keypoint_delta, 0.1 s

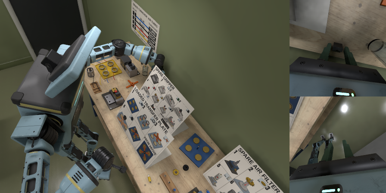R -122 999 289, 0 100 0, -6 0 -100, 31. L 170 1136 1067, 1 100 0, -55 1 83, 41. Base. Camera 1170, 5 79 62, 100 -6 0

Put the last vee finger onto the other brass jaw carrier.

R500500500 L500500500522500467478500534 B500500500
